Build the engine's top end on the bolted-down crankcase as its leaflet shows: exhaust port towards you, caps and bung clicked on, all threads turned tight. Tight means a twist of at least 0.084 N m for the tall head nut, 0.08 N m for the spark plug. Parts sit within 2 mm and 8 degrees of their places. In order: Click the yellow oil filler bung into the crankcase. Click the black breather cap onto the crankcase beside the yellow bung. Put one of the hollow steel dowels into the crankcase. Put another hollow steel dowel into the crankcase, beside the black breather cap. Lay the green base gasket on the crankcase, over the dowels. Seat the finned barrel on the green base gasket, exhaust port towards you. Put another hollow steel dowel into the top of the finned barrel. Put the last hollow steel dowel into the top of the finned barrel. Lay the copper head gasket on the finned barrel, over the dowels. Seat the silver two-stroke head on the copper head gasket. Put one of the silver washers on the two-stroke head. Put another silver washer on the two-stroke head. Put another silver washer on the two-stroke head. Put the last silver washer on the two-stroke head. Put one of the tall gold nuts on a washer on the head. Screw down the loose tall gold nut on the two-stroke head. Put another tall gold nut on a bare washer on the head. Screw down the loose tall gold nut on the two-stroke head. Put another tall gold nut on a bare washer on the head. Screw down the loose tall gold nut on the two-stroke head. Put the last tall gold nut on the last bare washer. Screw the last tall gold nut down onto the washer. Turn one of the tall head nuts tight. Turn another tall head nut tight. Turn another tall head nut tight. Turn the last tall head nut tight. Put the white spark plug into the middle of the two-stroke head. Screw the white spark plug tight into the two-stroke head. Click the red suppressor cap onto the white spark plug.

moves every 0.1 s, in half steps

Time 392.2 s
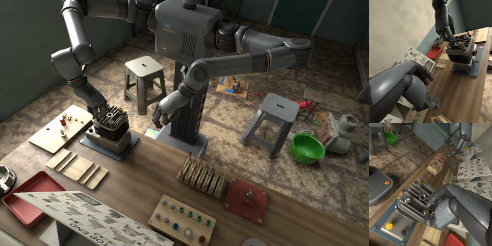C545 R425656411480598506591521465021t517528624i525565625m506565624r487540567e394587500 L499645395500600500586500552047t517485624i526422625m506422625r487460566e607585430

R501500503501438498500
hold
hold
hold
hold
Ri500499500
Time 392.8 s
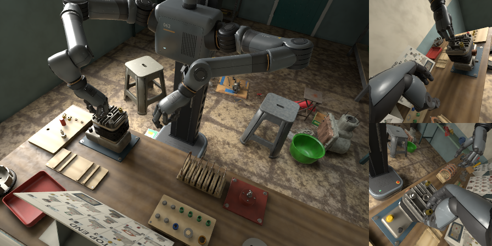C545 R425656411479598503596521481021t517528624i525565625m506565624r487540567e395590496 L499645396500600500586500552047t517485624i526422625m506422625r487460566e607585430

R503500499503500499500t500505500i499495500m500495500
R504498500
Rt500505500i499494500m500495500
Rt500504500i499494500m500495500
R499500502500502500500t500504500i499494500m500495500
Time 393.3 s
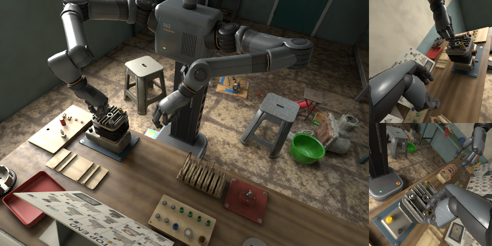C545 R426656411480598504596520481010t517533624i525559625m506560625r487540567e396590496 L499645395500600500586500552047t517485624i526422625m506422625r487460566e607585430

R500500500500510500500t500504500i499494500m500499500
R500502500500548500500t500506498i500496498m500496498e492484520
R499502497499588502500t502520492i499490495m500490495r500500498
R499502497499602502500t505532485i499485493m500485492r500500497
R499500497500602500500t506536481i499482491m500482490e492470536
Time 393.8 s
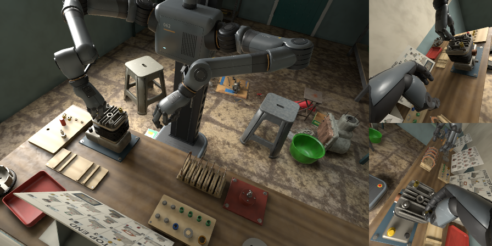C545 R426656411484598514572521434004t516536623i524555624m506558625r487540565e393586502 L499645396500600500586500552047t517485624i526422625m506422625r487460566e607585430

R497500497500602500500t506535482r500500497
R497500497500602500500i499482492m500481490r500500497
R497500497500602500500
R497500497500604500500r500500497
R494500498500606500500e509490482
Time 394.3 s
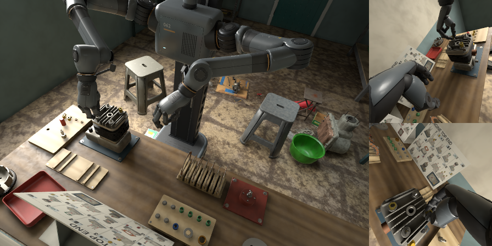C545 R426656411503598520488521403003t515536623i524554624m506559625r487540561e393581506 L499645396500600500586500552047t517485624i526422625m506422625r487460566e607585430

R494500498502610501500t507531485i499485493m500482490r500500497
R494500500502614501500t507526489i499488495m500485492r500501497
R493500501500616500500t509530486i499487494m500483491e524494449
R493500501500616500500t510527488i499489495m500483492
R492500503502618501500t511530486i499488494m500482490r500501499
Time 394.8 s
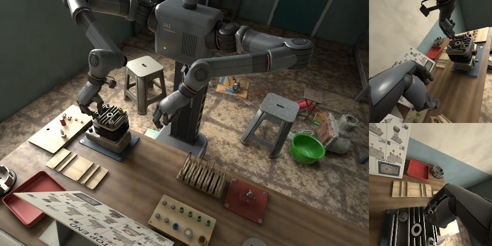C545 R426656410519598507409521463003t512536623i524552623m506560625r487541557e398580494 L499645395500600500586500552047t517485624i526422625m506422625r487460566e607585430

R491500505503616499500t512534483i499488494m500479489e531504448
R492500510501616498500t508534482m500477487r500501499e532502452
R496500511500602500500i500494498 L497498503
R498504510503558499500i499490495
R503508508503518497500t504529485m500481490
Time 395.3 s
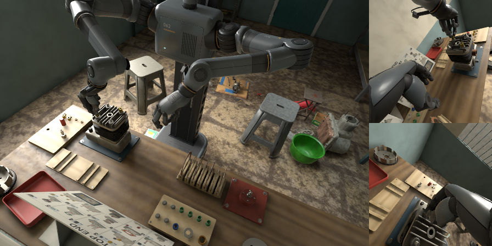C545 R425655410518598488415521549000t517541621i524547622m506558625r486543556e405581484 L498645395500600500586500552047t517485624i526422625m506422625r487460566e607585429

R505510504t504530484
hold
Rt506528486i499490495m500484491r500500501
R501510503t505517493i500499499m500491495r500499503
R501510503501484498500t503497500i501511502m500502498r500499505
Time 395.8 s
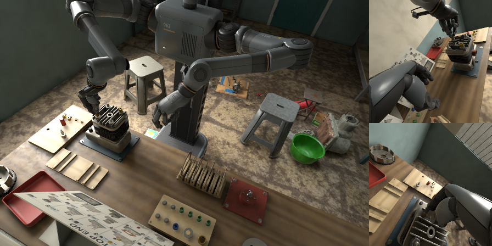C545 R425655410518598489416521550000t515542621i524547622m506556625r486542557e405581484 L498645396500600500586500551047t517485624i526422625m506422625r487460566e607585429

R502510501501442498500t502486502i501513502m500509500r500497507
R501510498501404498500t502484502i501516503m500509500r500498507e475496535
R503510499501386498500t501483503i501515502m500508501r500500506e471494546
R505510498501382498500t500487502i501508501m500503500r500501503e469498552
R506502496501380498500t500496501i500503500e470498555
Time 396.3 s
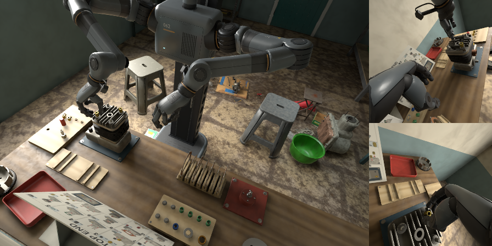C545 R425656410520598506406521473025t517525624i525567624m506566624r487540566e399580493 L498645396500600500586500552047t517485624i526422625m506422625r487460566e607585430

R507500499501380498500t500502500i500499500m500499500
R508500501499384497500t500504500 L502500501
R507500503499384497500e482500545
R506500502499386497500
R506500500499390497500
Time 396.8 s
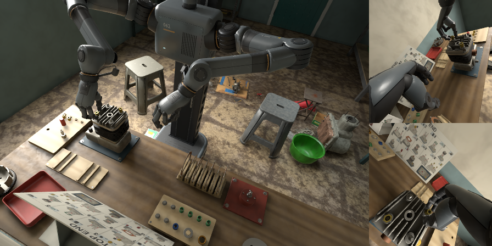C545 R426656411506598521470521407022t517527624i525566624m506565624r487541567e394580505 L499645396500600500586500552047t517485624i526422625m506422625r487460566e607585430

R504500500499396497500
R504498501499398497500
R504498501499398497500
R503498503501398498500e501534477
R501498503501396498500
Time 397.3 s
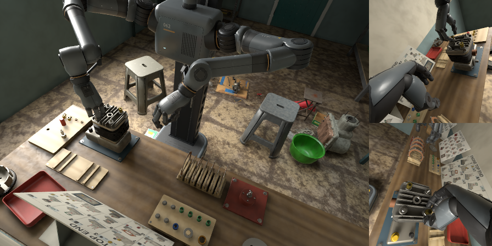C545 R425656411485598515567521429022t517527624i525566624m506565624r487541567e393585503 L499645395500600500586500552047t517485624i526422625m506422625r487460566e607585430

R501500503501390498500
R502500501499408497500
R502500501499452497500
hold
hold
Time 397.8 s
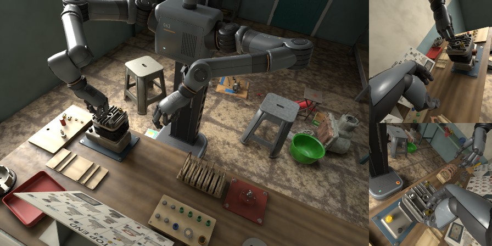C545 R425656411480598503596520482022t517527624i525566624m506565624r487541567e395591496 L499645395500600500586500552047t517485624i526422625m506422625r487460566e607585430

hold
hold
hold
hold
hold
R500500500t500503499i500499500m500499500
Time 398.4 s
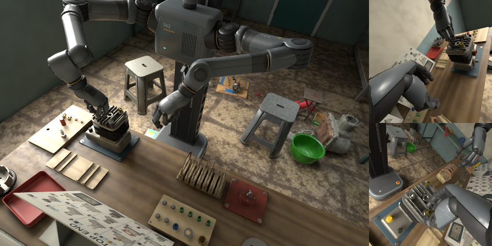C545 R425656411480598503596520481022t517527624i525566624m506565624r487541567e395591496 L499645395500600500586500552047t517485624i526422625m506422625r487460566e607585430

Rt500505500i500496500m500496500
hold
Rt500504500i500496500m500496500
R502500501t500504500i500496500m500496500
R502500501500510500500t499505500i500496500m500496500
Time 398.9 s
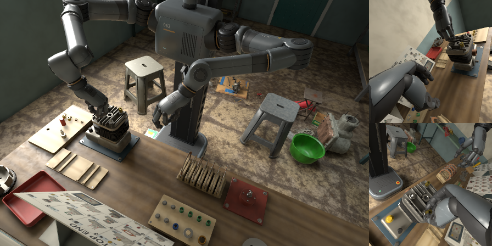C545 R426656411480598503596520480010t517534624i525560625m506560624r487541567e395591496 L499645395500600500586500552047t517485624i526422625m506422625r487460566e607585430

R501500498500548500500i500495500m500495500e492486520
R499502497500588500500t500499500i500495500m500501500
R499500497500604500500t502514495i500494497m500495497r500500499
R497500497500606500500t504528488i499488495m500489494r500500497e493468534
R496500494499604502500t506538481i499483492m500482491
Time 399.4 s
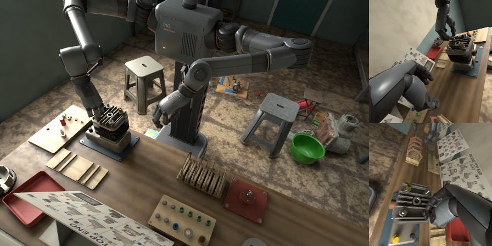C545 R426656411489598518549521416005t516537623i524556624m506560624r487541565e393585504 L499645396500600500586500552047t517485624i526422625m506422625r487460566e607585430

R496500494497602501500t506535482i499485493m500481490r500500497
R493500495498602499500i499487494r500500497
R491500494500608500500t510535481i499490495m500479489
R491500494502612501500r500500497
R489498496501614503500e514494465
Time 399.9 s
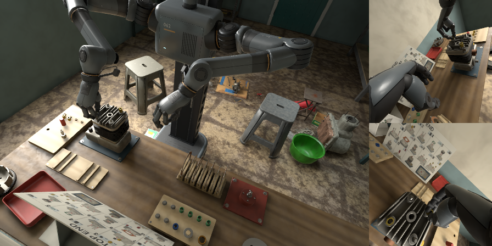C545 R427656411510598518457521412001t508538622i524550622m506561625r487541560e393583505 L499645396500600500586500552047t517485624i526422625m506422625r487460566e607585430

R489498496501618503500t517534483i499493497m500478488r500500497e520492454
R488498497502618501500e526494446
R487496501502618501500t520534482i500496498m500477487r500501498e529498443
R488496504502618501500e531502444
R489498506502618501500i500501500r500501499e531504448 L497500503
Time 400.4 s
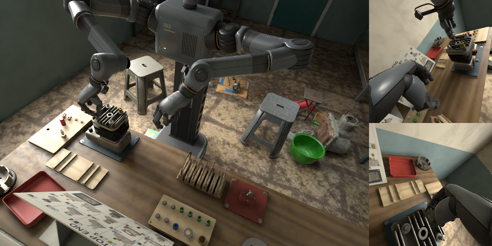C545 R426656409521598499402521498000t521541622i524549621m506561625r487542558e399582491 L499645395500600500586500552047t517485624i526422625m506422625r487460566e607585430

R489498511503618499500t505530484i500494497m500475486r500501499
R501498513503594497500t500528484i499487495m500482491r500501499
R512496507503546499500t500523487m500488494
Rt502522487i498480492
R517498496t503521488i498479491m500490495 L510500497
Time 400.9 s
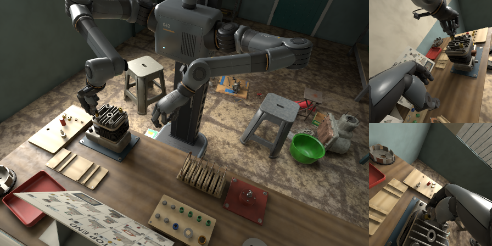C545 R423656411517598488416521550000t519552618i525558625m506550621r486543557e404584485 L498645396500600500586500551047t517485624i526422625m506422625r487460566e606585429

hold
hold
R515500495t502518490i498481492m500491495
Rt500503498i499490496m500500499r500499504
R515500495t499484504i500502499m500510502r500497507
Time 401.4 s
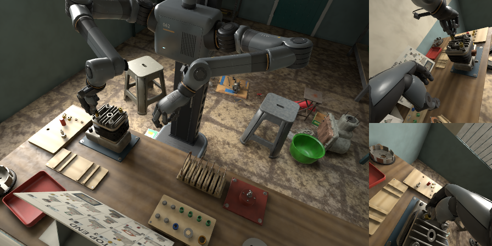C545 R423656411517598489416521549000t519552618i525559625m506551621r487542557e404584484 L498645396500600500586500551047t517485624i526422625m506422625r487460566e607585430

Rt498476505i501507500m500515503r500499506
R514500497501500498500r500500506
R512500498t497471507r500500504 L501500498
Rt497468508
Rt497465507
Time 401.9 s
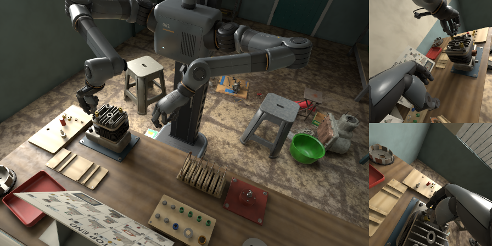C545 R422656411517598489416521550002t519547618i525566625m506566624r487540566e403584485 L498645396500600500586500552047t517485624i526422625m506422625r487460566e607585430

R520500493t497462506 L505502498
Rt497459506
Rt496457505
R528500490t496455505
Rt496453504 L510502496
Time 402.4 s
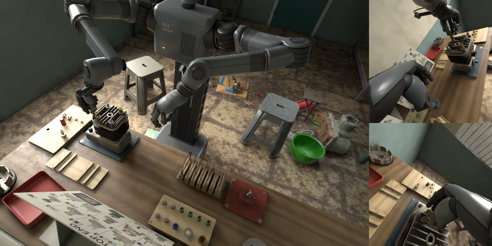C545 R421656412517598489416520551007t519542619i525566625m506566624r487540566e403584485 L497645396501600500586500551047t517485624i526422625m506422625r487460566e607585429

Rt496453504
hold
hold
R534500485t496454503
R534496485t496453503 L511502494
R536486486t497452503
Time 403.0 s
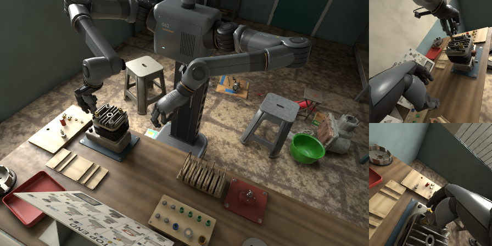C545 R420656412517598489416520551011t519539620i525566625m506566624r487540566e403584485 L497645396501600500586500551047t517485624i526422625m506422625r487460566e607585430

R536478486
R535478488 L512500496
R510482496t499511500
R493490506t501530501 L492498503
R486498509t501531500 L485498505
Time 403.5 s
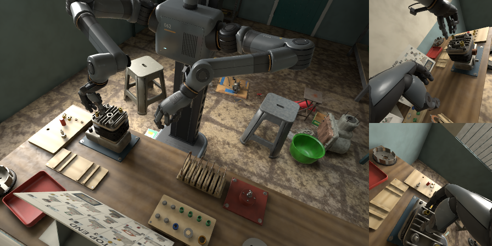C545 R426651410518598489415521549039t516510625i525566625m506566624r487540566e404582484 L500645395500600500585500552047t517485624i526422625m506422625r487460566e608585430

R491500507 L488498502
hold
L505502498
R505500498t500501500 L506502500
R501498498
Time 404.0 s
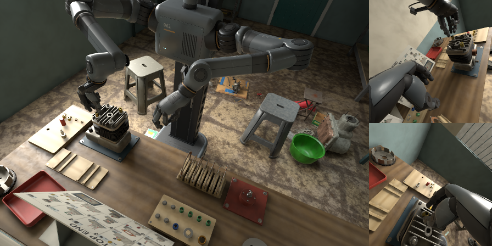C545 R425651411518598489416521549022t517527624i525566625m506566624r487540566e404582485 L499645395500600500586500552047t517485624i526422625m506422625r487460566e607585429

R497490501500498500500 L499498502
R492484503500494500500
R474496516501480503500
R452514528502464505500e471494545
R428532545502448505500e460496568
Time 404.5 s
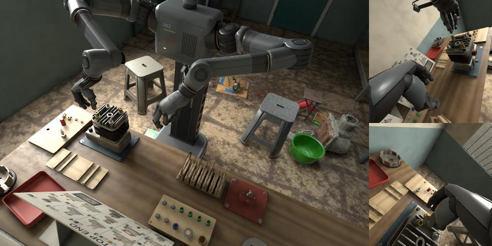C545 R417651415517598494407518531022t517527624i525566625m506566624r487540566e400581490 L499645395500600500586500552047t517485624i526422625m506422625r487460566e607585430

R411540555501436507500
R404546558501430509500
R403546560498428510500
R405546561496428509500
R405548561496428509500
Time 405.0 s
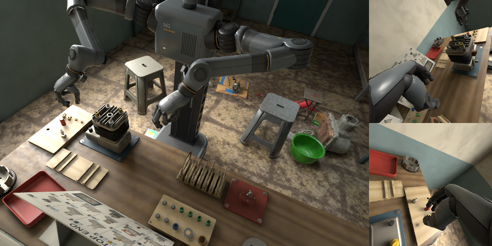C545 R391664432509600503406510466022t517527624i525566625m506566624r487540566e389584520 L499645395500600500586500552047t517485624i526422625m506422625r487460566e607585430

R411550557494432509500
R417554551493438506500 L500500500
R427566544491446505500
R435578539491454505500
R451578530495466502500e499512513
